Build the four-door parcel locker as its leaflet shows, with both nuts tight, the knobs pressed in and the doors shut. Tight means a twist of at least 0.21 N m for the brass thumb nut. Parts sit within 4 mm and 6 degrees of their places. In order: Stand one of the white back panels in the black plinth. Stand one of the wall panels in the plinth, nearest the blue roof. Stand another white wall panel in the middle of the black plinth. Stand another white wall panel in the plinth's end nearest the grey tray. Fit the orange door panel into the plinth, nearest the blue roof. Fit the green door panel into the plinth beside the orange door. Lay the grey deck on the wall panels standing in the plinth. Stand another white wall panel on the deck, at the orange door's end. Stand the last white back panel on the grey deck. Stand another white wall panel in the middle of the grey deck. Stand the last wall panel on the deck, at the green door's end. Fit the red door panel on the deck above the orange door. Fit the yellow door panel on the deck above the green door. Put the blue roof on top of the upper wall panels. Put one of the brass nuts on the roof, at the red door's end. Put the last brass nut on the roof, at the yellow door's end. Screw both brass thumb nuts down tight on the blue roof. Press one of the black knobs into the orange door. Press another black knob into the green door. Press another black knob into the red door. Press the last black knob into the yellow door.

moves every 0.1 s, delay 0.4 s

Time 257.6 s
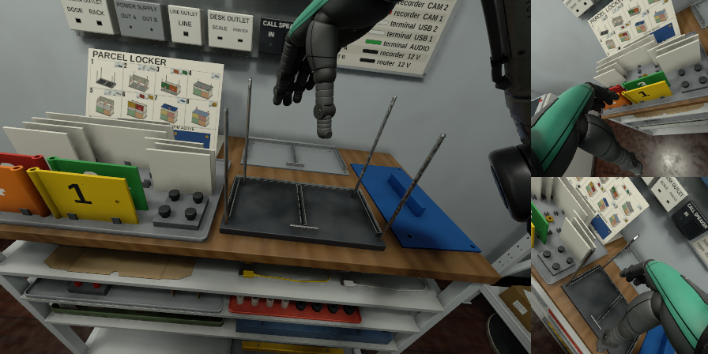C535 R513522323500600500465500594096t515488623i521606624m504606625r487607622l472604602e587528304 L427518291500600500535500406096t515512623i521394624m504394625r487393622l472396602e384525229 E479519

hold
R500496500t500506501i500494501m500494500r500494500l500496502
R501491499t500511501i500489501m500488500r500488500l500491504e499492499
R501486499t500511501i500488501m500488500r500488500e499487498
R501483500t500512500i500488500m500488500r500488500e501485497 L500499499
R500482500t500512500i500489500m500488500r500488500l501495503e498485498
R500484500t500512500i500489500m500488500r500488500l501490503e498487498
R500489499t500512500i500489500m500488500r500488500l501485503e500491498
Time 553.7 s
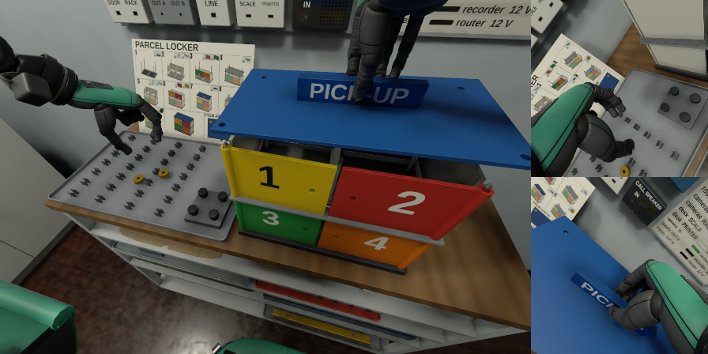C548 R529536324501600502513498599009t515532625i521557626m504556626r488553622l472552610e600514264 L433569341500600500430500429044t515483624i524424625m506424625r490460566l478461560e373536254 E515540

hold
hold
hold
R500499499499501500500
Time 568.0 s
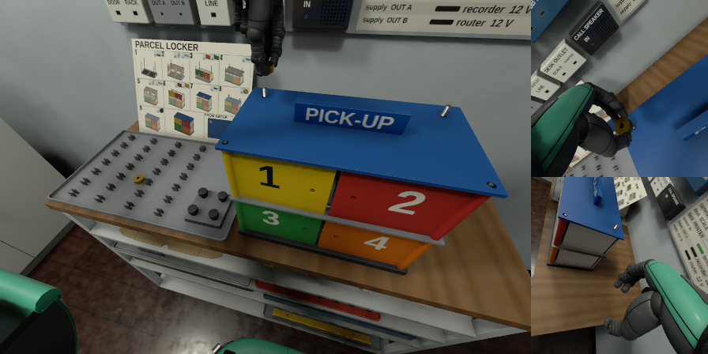C548 R621537297500600500430500572050t515514624i524579626m506579625r490540566l479539560e625530212 L501535344500600500465500406021t515472624i524436625m506435626r490458556l478458551e412509303 E515540

L555502487e552491502
L555502487500499500500e554494499
L555502488500498499500e554495495
L551503489
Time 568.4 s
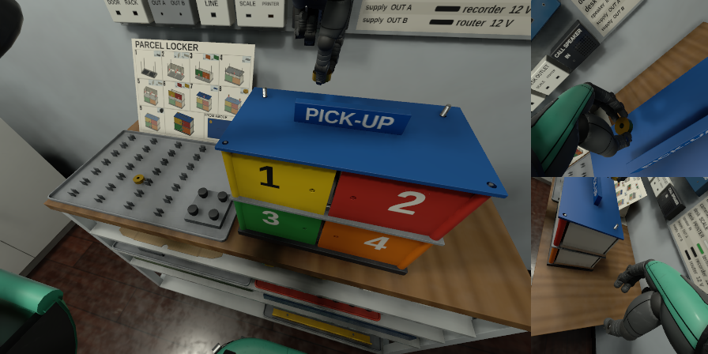C548 R621537297500600500430500572050t515514624i524579626m506579625r490540566l479539560e625530212 L524537339500600499467499406021t515472624i524436625m506435626r490458556l478458551e431505308 E515540

L545503489501498499500
L538503490
L533502492
L526501494
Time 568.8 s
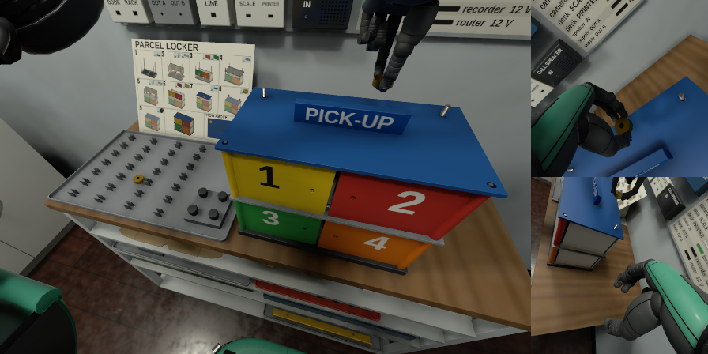C548 R621537297500600500430500572050t515514624i524579626m506579625r490540566l479539560e625530212 L546538334500600499470499405021t515472624i524436625m506435626r490458556l478458551e453502308 E515540

L519501495500499499500
L512501497
hold
hold
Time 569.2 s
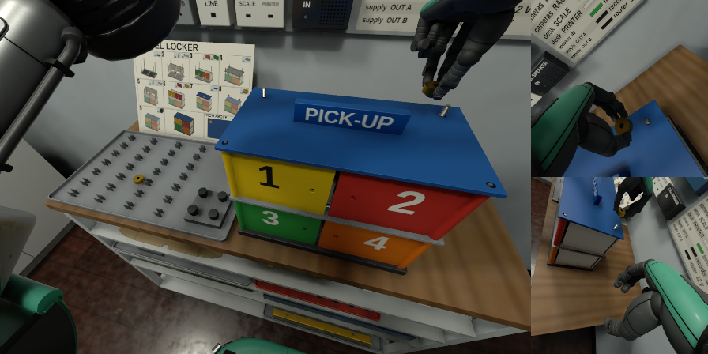C548 R621537297500600500430500572050t515514624i524579626m506579625r490540566l479539560e625530212 L563540330500600500471500404021t515472624i524436625m506435626r490458556l478458551e470503304 E515540

hold
hold
hold
L500500499
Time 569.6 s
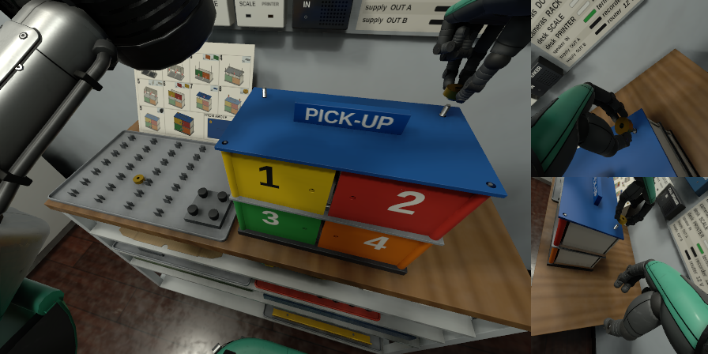C548 R621537297500600500430500572050t515514624i524579626m506579625r490540566l479539560e625530212 L569540328501600500472500404021t515472624i524436625m506435626r490458556l478458551e476504302 E515540

L500502500
L500504500
R500499500500499500500 L500504500
L500504500
L500504500e501498499
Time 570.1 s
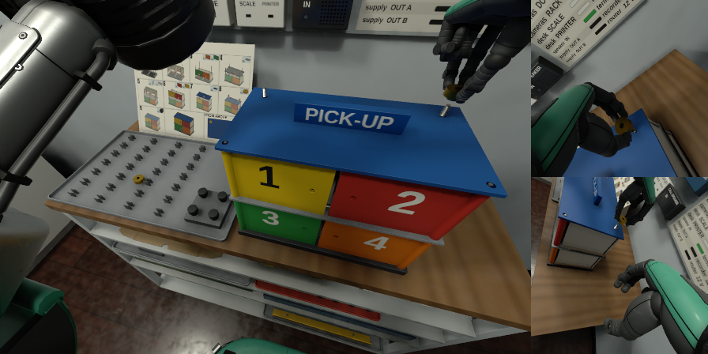C548 R621537297500600500430500572050t515514624i524579626m506579625r490540566l479539560e625530212 L569540328501600500472500404021t515472624i524436625m506435626r490458556l478458551e476504302 E515540

L500505500
L500504499m500508497r500499499
L500505500
L500505500
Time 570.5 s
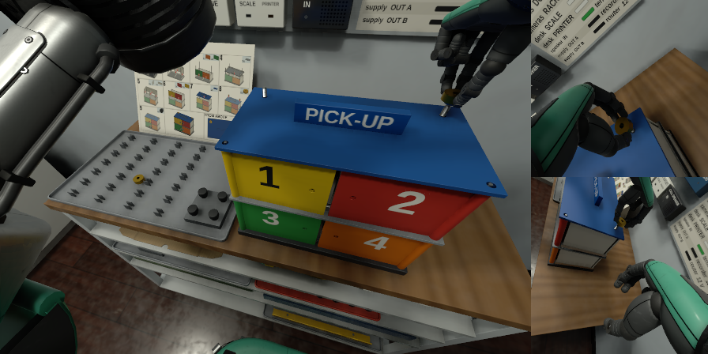C548 R621537297500600500430500571050t515514624i524579626m506579625r490540566l479539560e625530212 L569542328501600500472500404021t515472624i524436625m506435626r490458556l478458551e476505302 E515540

L500505501
L500505501
hold
hold
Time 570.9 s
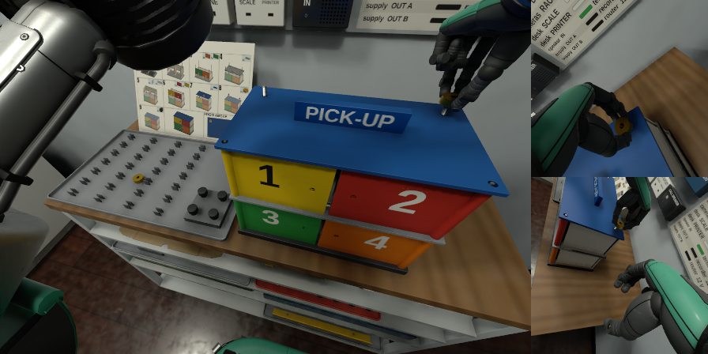C549 R621537297500600500430500571050t515514624i524579626m506579625r490540566l479539560e625530212 L569544328501600500472500404021t515472624i524436625m506435626r490457556l478458551e476504302 E515540

hold
L500501501t501493499i500502500m500504499
Lt500499500i500499500m500501500
Lt500501500m500499500
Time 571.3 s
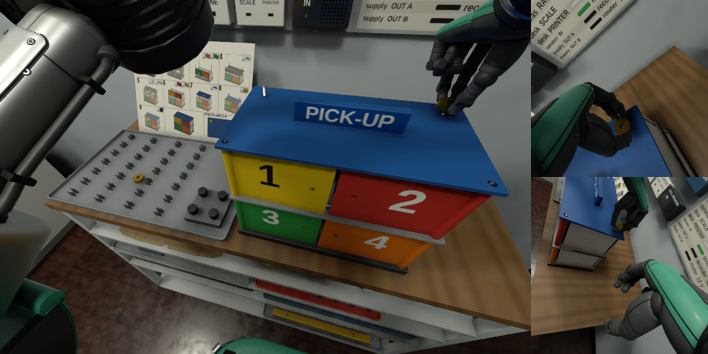C549 R621537297500600500430500571050t515514624i524579626m506579625r490540566l479539560e625530212 L569546328501600500472500404022t515474625i524437625m506435625r490457556l478458551e476505303 E515540

L500501500500500501500t500501500i500498500m500498500
Lt500501500i500498500m500497500
Lt500502500i500497500m500497500
Lt500508499i500491500m500492500r500502504l501502502
Li500491500m500492500r500501504l501502503
Lt500505499r500502507l501502506
Lt500501500i500497500
Lr500500504
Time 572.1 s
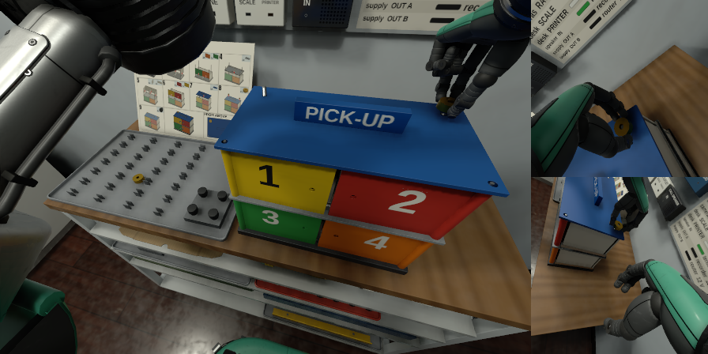C549 R621537297500600500430500571050t515514624i524579626m506579625r490540566l479539560e625530212 L569546328500600500472500404027t515476625i524434625m506432625r490457556l478458551e476505302 E515540

Lr500500502l500500502
Lr500500502l500500502
hold
Lr500500502
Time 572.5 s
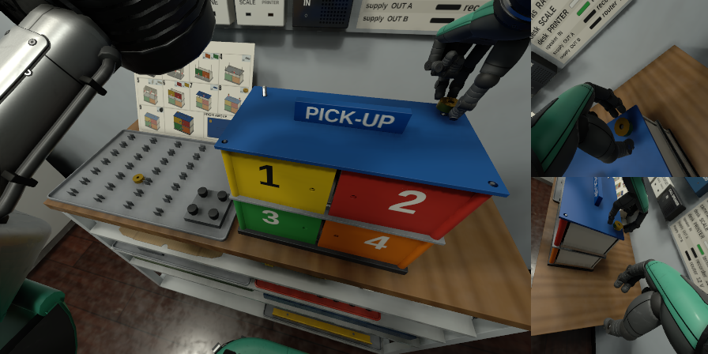C549 R621537297500600500430500571050t515514624i524579626m506579625r490540566l479539560e625530212 L569546328500600500472500404042t514482624i524425625m507425626r490459562l479461557e476505302 E515540

hold
L500494500
L499484500
L499473500
L498463500
L492458501
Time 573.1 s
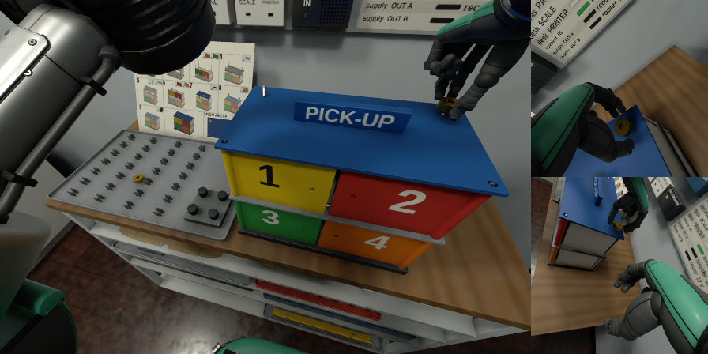C549 R621537297500600500430500571050t515514624i524579626m506579625r490540566l479539560e625530212 L569546328500600500472500404042t515482624i524425625m507424626r490459566l479461559e476505302 E515540

L479456503e485481497
R499500500 L464467507e467484505
L451485509e453491513
L444503510e445501517
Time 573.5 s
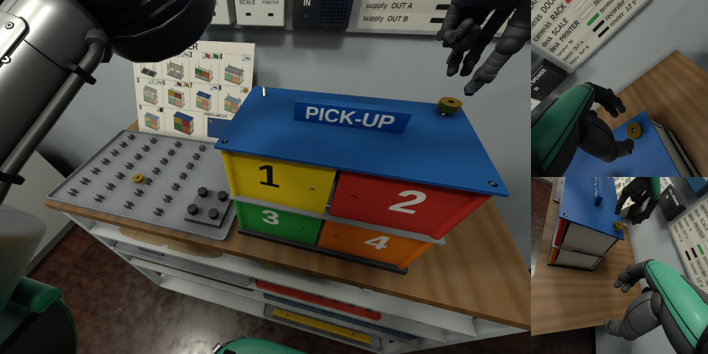C549 R621537297500600500430500571050t515514624i524579626m506579625r490540566l479539560e625530212 L568534328500600500472500404042t515482624i524425625m507424626r490459566l479461559e477502300 E515540

L443509511e442506515
L443512510e443509511
L444513509e444511507
L443513509e445513503
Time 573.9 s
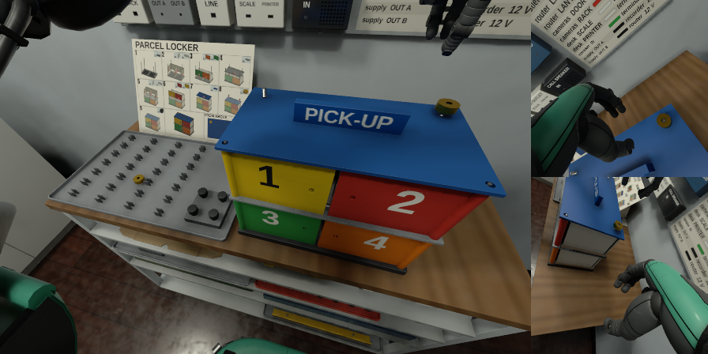C548 R621537297500600500430500571050t515514624i524579626m506579625r490540566l479539560e625530212 L553524332500600500472500404042t515482624i524425625m507424626r490459566l479461559e465497303 E515540

L443513511e446515499
L444514511e447517495
L445513510e450517491
L445512509e451518487
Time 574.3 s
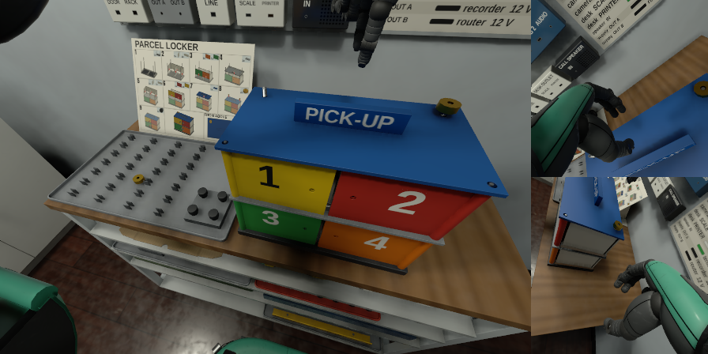C548 R621537297500600500430500571050t515514624i524579626m506579625r490540566l479539560e625530212 L530529335501600500472501404042t515482624i524425625m507424626r490459566l479461559e442500307 E515540

L445511509e452518483
L445512509e454518479
L444510508
L443512508
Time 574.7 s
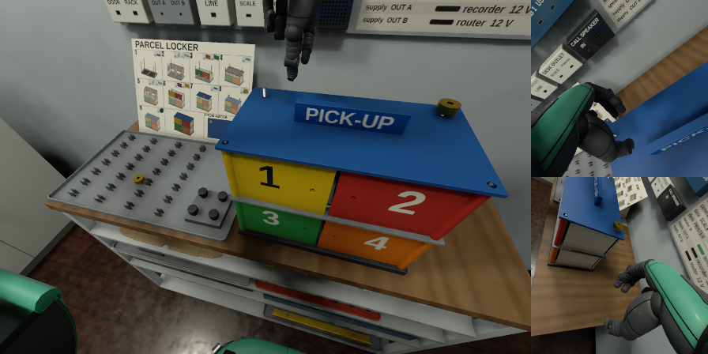C548 R621537297500600500430500571050t515514624i524579626m506579625r490540566l479539560e625530212 L507534340501600500472500404042t515482624i524425625m507424626r490459566l479461559e420506306 E515540

L443513509
L444514510
L445513510
L445513509
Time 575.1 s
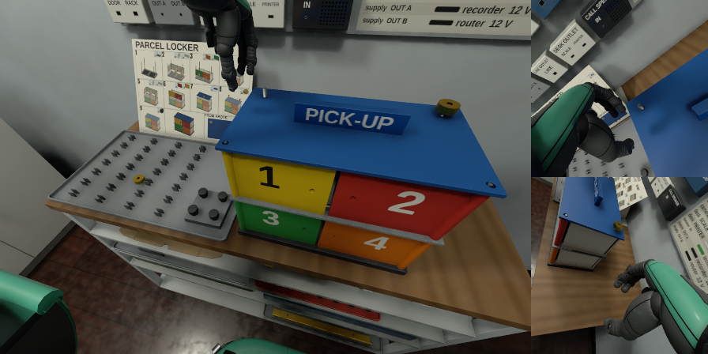C548 R621537297500600500430500571050t515514624i524579626m506579625r490540566l479539560e625530212 L485539344500600500472500404042t515482624i524425625m507424626r490459566l479461559e401514298 E515540

L444514508
L444514508
L444514508
L444513509
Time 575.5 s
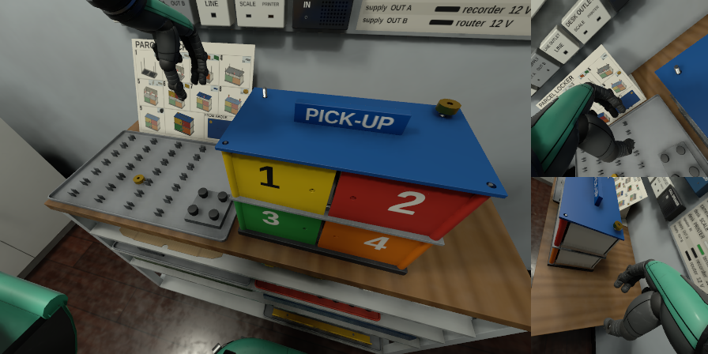C548 R621537297500600500430500571050t515514624i524579626m506579625r490540566l479539560e625530212 L462545348500600500472500404042t515482624i524425625m507424626r490459566l479461559e386523285 E515540

L444513509
L445513509
L445515509e493510480
Re499498499 L449522509e496510483
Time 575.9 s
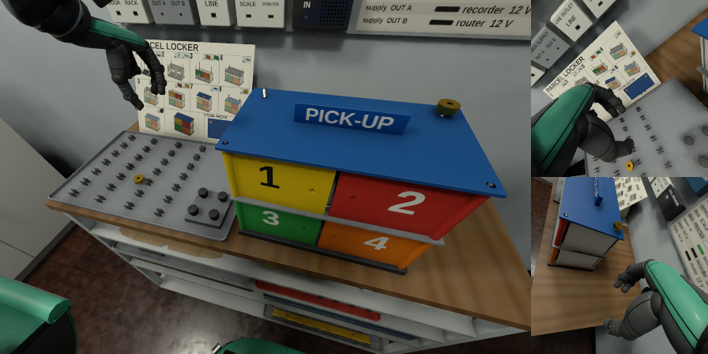C548 R621537297500600500430500571050t515514624i524579626m506579625r490540566l479539560e625530212 L439551351500600500472500404042t515482624i524425625m507424626r490459566l479461559e378530271 E515540

L456533509e497509484
L468542507e498505486
L480552503e498505488
L490556502e500504491
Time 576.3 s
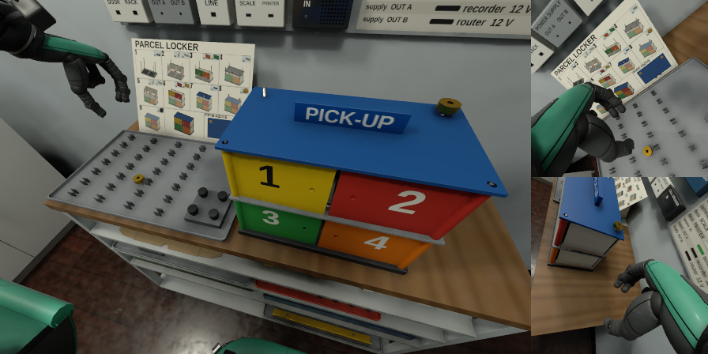C549 R621537297500600500430500571050t515514624i524579626m506579625r490540566l479539560e625530212 L416556355500600500472500404042t515482624i524425625m507424626r490459566l479461559e374533261 E515540

L498558501e500502495
L500555500e501501499
L500551500e501500502
L499544500e502501503
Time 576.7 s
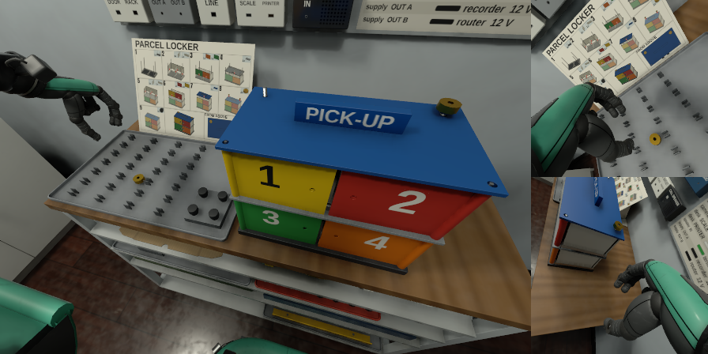C549 R621537297500600500430500571050t515514624i524579626m506579625r490540566l479539560e625530212 L405574358500600499472500404042t515482624i524425625m507424626r490459566l479461559e373536255 E515540

L499537500
L500528499
L501521499
L500512500
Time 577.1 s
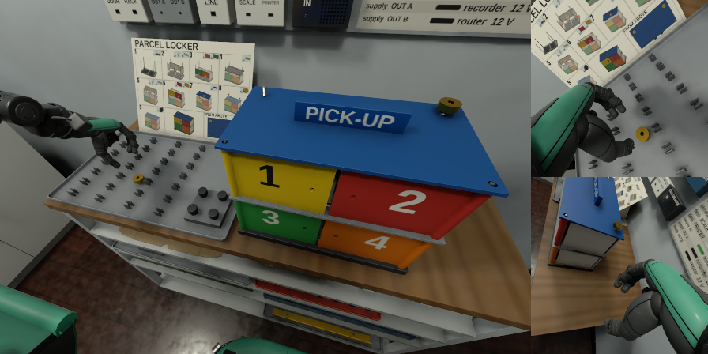C549 R621537297500600500430500571050t515514624i524579626m506579625r490540566l479539560e625530212 L404596358500600499472499404042t515482624i524425625m507424626r490459566l479461559e373537255 E515540

L500505500
hold
hold
hold
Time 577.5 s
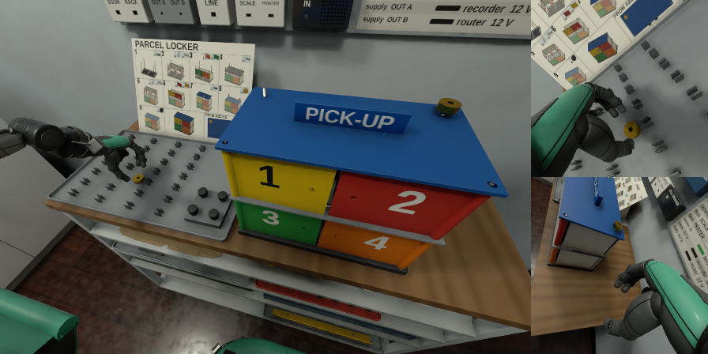C548 R621537297500600500430500571050t515514624i524579626m506579625r490540566l479539560e625530212 L404608358500600500472500404042t515482624i524425625m507424626r490459566l479461559e373537257 E515540

L500504500
L500509500
L499512500
L499511500
L500510499
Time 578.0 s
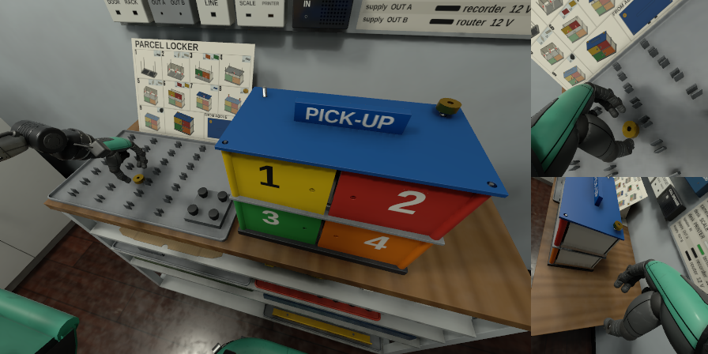C548 R621537297500600500430500571050t515514624i524579626m506579625r490540566l479539560e625530212 L404608358500600500472500404042t515482624i524425625m507424626r490459566l479461559e373537257 E515540

L500508499
hold
hold
hold
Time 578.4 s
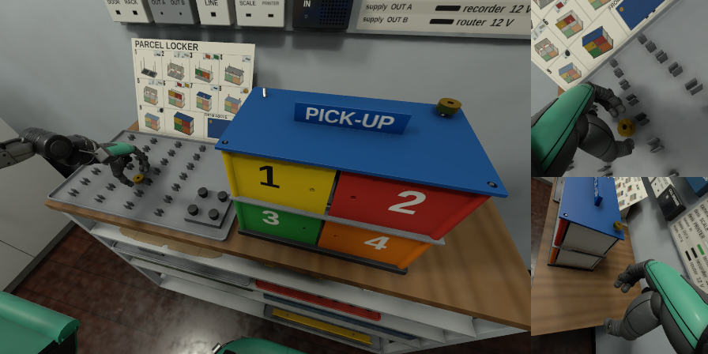C549 R621537297500600500430500571050t515514624i524579626m506579625r490540566l479539560e625530212 L404613358500600500472500404042t515482624i524425625m507424626r490459566l479461559e374537258 E515540

Lt500497500i500502500m500503500
Lt500495500i500504500m500505500
Lt500495500i500504500m500505500
Lt500495500i500504500m500506500
Lt500496500i500504500m500506500
Lt500496500i500504500m500506500
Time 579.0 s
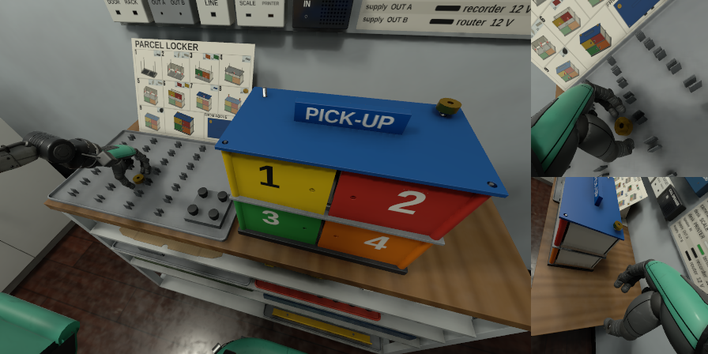C548 R621537297500600500430500571050t515514624i524579626m506579625r490540566l479539560e625530212 L404615358500600500472500404041t515482624i524425625m507425626r490459566l479461559e374537259 E515540

Lt500496500i500504500m500506500
Lt500495500i500504500m500501500
Lt500501500i500504500
Li500505500
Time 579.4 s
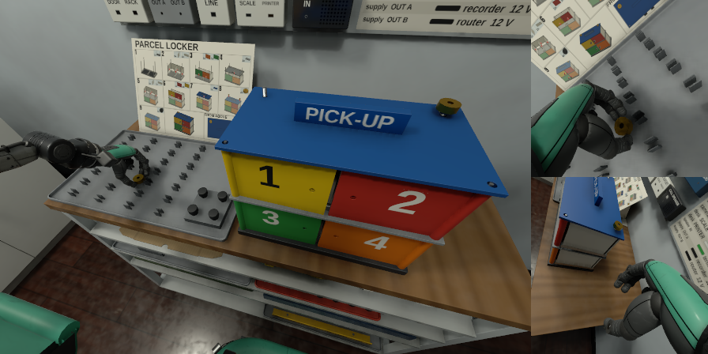C548 R621537297500600500430500571050t515514624i524579626m506579625r490540566l479539560e625530212 L404615358500600500472500404029t515476624i524431625m506432626r490459566l479461559e374537259 E515540

Lt501494498i500501499m500505498r500500499
Lt501487497i499502499m500507498r500500497l500500498
Lt501489498i499500500m500505499l501500497
R499499500 L500498500t501489498i499503499m499505498r500500497
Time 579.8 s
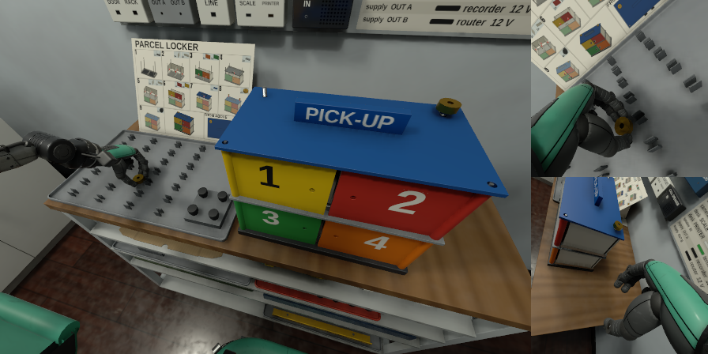C548 R621537297500600500430500571050t515514624i524579626m506579625r490540566l479539560e625530212 L404614358500600500472500404025t515474625i524435625m507434626r490459566l479461559e374537259 E515540

R492499505500501500500 L502491499i499504499m499506498r500500497l501499497
R483500510 L504481499i499505499r500500497
R473501516500501500500 L510471499r500500497l500500498
R466501519500502500500 L517466500r500500497l500500498
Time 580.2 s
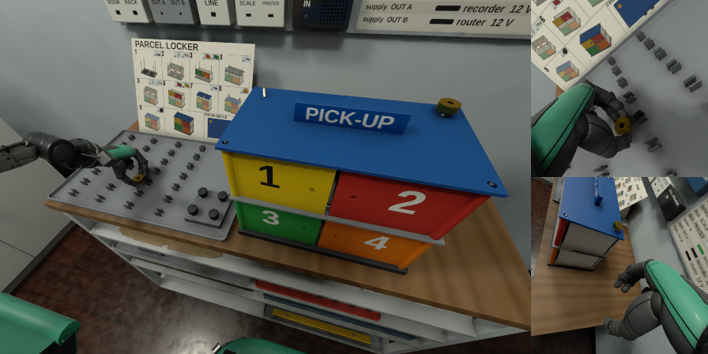C548 R621537297500600500430500571050t515514624i524579626m506579625r490540566l479539560e625530212 L404615358500600500472500404023t515473624i524435625m507436626r490459564l479461558e374537259 E515540

R458500523500503500500 L526463499t500489497i500505498l500500498
R454499527 L533463497t500488497m500507497r500499497l500499498
R452500529501502500500 L538463496t500486496i500506498l500499498
R452501529501503500500 L541464496
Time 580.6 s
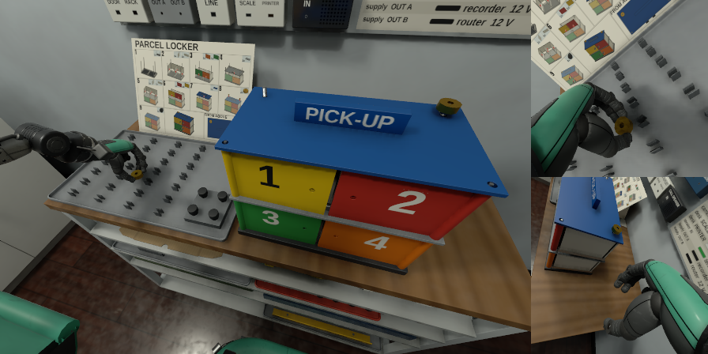C548 R615537301500600500431500572050t515514624i524579626m506579625r490540566l479539560e625530214 L406608357500600500472500404022t515473624i523435626m506436626r490459561l479460555e373537257 E515540

R453501527500503500500e494496528 L543464497r500499499l500499499
R455501526500502501500 L544464497t501487497
R460504524501502501500 L543465497
R464509522501502500500 L542466496r499499499
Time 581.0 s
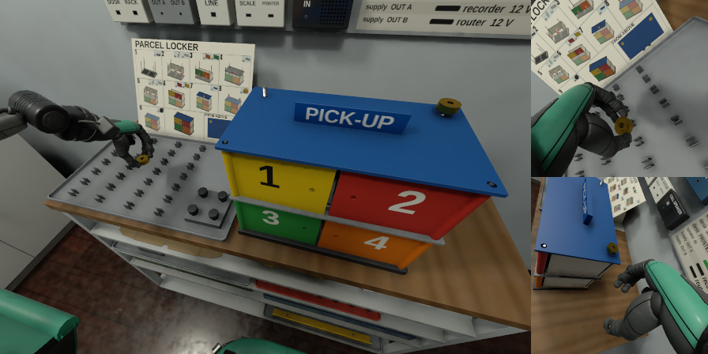C548 R597537311500600500433500574050t515514624i524579626m506579625r490540566l479539560e624530224 L418593356500600500472500404022t515472624i524435625m506436625r490459557l479459552e373536258 E515540

R472514517501502500500 L542467495
R479517512 L543466495
R488517506500501500500e499504504 L543466495e514485529
R494514503e500502500 L543465496
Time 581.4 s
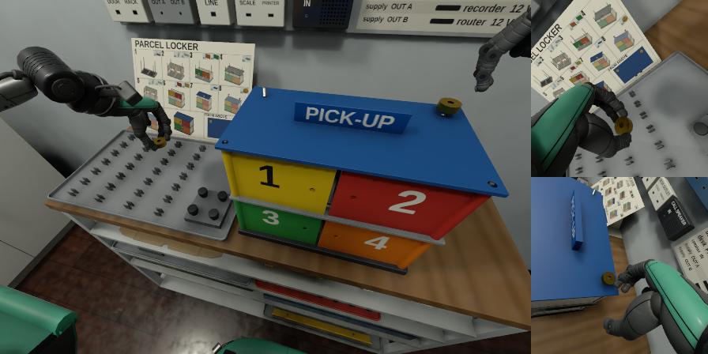C549 R579538322500600500436500577050t515514624i524579626m506579625r490540566l479539560e621528236 L436579355500600500472500404022t514472624i524435625m506436625r490458556l478458551e375534265 E515540

R498508501 L543464496
R500503499 L543465496
L543465497
L542466497
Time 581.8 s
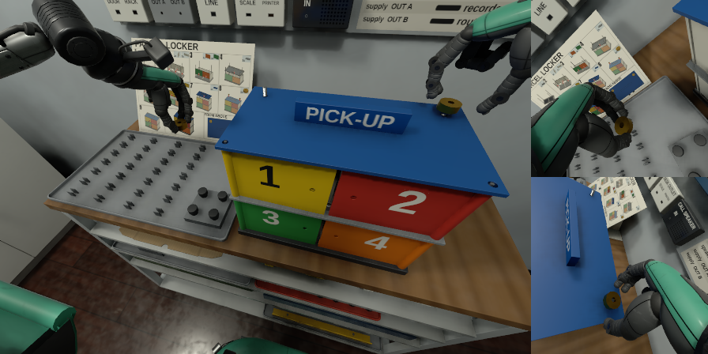C549 R570544328500600500437500578050t515514624i524579626m506579625r490540566l479539560e619530241 L453565353500600500472500404022t514472624i524435625m506436625r490457556l478458551e380530276 E515540

L542466497
L542467496e532475522
L541471495e532477519
L537478495e529481515
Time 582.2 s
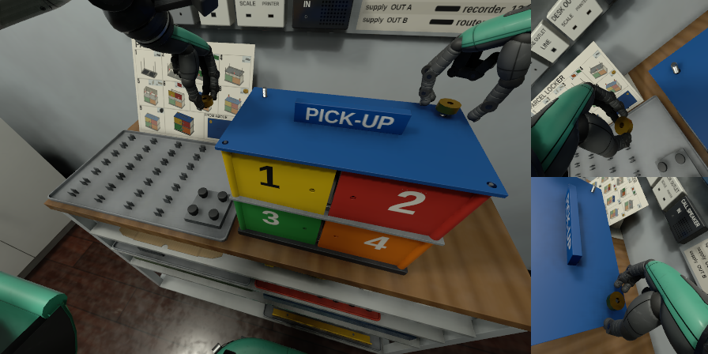C548 R569547328500600500437500578050t515514624i524579626m506579625r490540566l479539560e619530241 L470551351500600500472500404021t514472624i524435625m506436625r490457556l478458551e389522289 E515540

L530492496e523489512
L523504498e516496509
L514512499e508502506
L506513500e501503502
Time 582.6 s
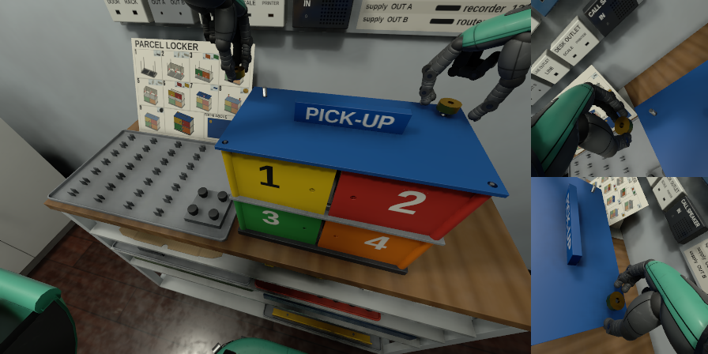C549 R569547328500600500437500578050t515514624i524579626m506579625r490540566l479539560e619530241 L487538350500600500472500404021t514472624i524435625m506436625r490457556l478458551e402512298 E515540

L501508500
hold
L500499499
hold
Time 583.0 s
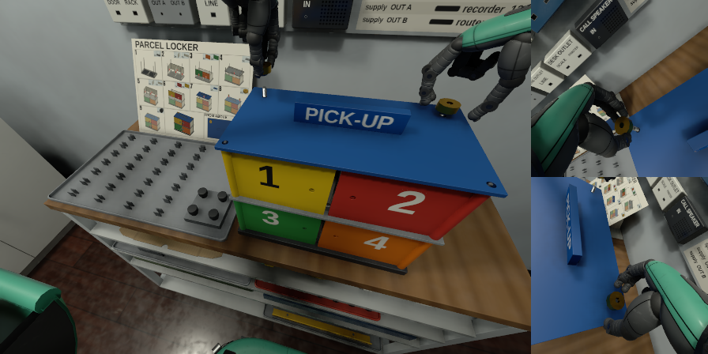C548 R569547328500600500437500578050t515514624i524579626m506579625r490540566l479539560e619530241 L497538349500600500472500404021t514472624i524435625m506436625r490457556l478458551e410510303 E515540

hold
Le498490495
Lt502487496i498506498e498480490
Le499474487
Le500475486
